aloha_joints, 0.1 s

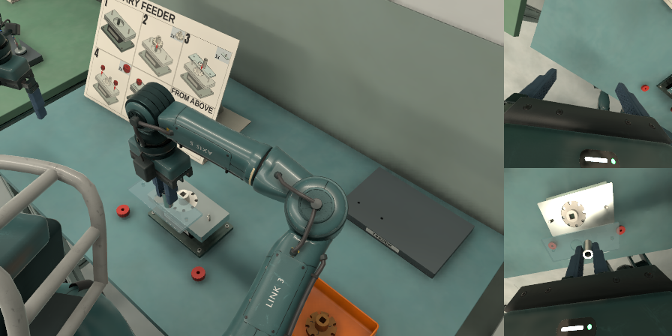R joints 117 14 -87 92 -63 98 -78, 387 4 152, -1 0 -100, -37 -93 0, 17. L joints -31 133 36 77 126 -95 13, 473 396 179, 0 0 -100, 0 -100 0, 110. Torso joints 256. Base. Camera -117 -350 874, 63 23 -74, 35 -94 0
[-0.547, 2.324, 0.629, 1.341, 2.193, -1.651, 0.228, 1.00, 2.039, 0.245, -1.520, 1.606, -1.101, 1.711, -1.360, 0.15, 0.256, 0.000, 0.000, 0.000]

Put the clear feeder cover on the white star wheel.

[-0.546, 2.323, 0.628, 1.342, 2.193, -1.651, 0.228, 1.00, 2.008, 0.266, -1.540, 1.518, -1.150, 1.734, -1.472, 0.08, 0.256, 0.000, 0.000, 0.000]
